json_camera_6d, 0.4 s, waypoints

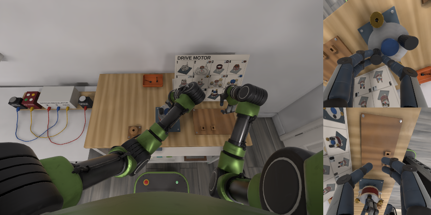R 322 -2 809, 0 47 88, 22 86 -46, 20, tips 0 -19 145, 12 18 147, -12 18 146. L 72 11 856, 0 46 89, -84 -48 24, 18, tips 0 18 145, 12 -17 146, -12 -18 147. Base. Head 0 62. Camera 1755, 0 -47 -88
{"right": {"position": [0.322, -0.002, 0.809], "rotation": [0.975, -0.196, 0.102, 0.221, 0.863, -0.455], "gripper": 0.020, "thumb": [0.000, -0.019, 0.145], "index": [0.012, 0.018, 0.147], "middle": [-0.012, 0.018, 0.146]}, "left": {"position": [0.072, 0.011, 0.856], "rotation": [-0.539, 0.748, -0.387, -0.842, -0.480, 0.245], "gripper": 0.018, "thumb": [0.000, 0.018, 0.145], "index": [0.012, -0.017, 0.146], "middle": [-0.012, -0.018, 0.147]}, "base": [0.000, 0.000, 0.000], "head": [-0.001, 1.082]}

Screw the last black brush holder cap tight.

{"right": {"position": [0.322, -0.002, 0.809], "rotation": [0.975, -0.196, 0.102, 0.221, 0.863, -0.455], "gripper": 0.020, "thumb": [0.000, -0.020, 0.146], "index": [0.012, 0.018, 0.147], "middle": [-0.012, 0.018, 0.146]}, "left": {"position": [0.072, 0.010, 0.856], "rotation": [-0.658, 0.669, -0.347, -0.753, -0.585, 0.300], "gripper": 0.003, "thumb": [0.000, 0.007, 0.141], "index": [0.012, -0.008, 0.144], "middle": [-0.012, -0.008, 0.144]}, "base": [0.000, 0.000, 0.000], "head": [0.000, 1.082]}
